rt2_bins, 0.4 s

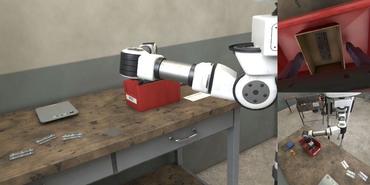R 629 -431 37, 0 0 -100, -71 -71 0, 101. Camera 342 683 413, 29 -91 -29, -96 -28 -9

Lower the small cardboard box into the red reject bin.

0 129 128 130 128 128 128 1
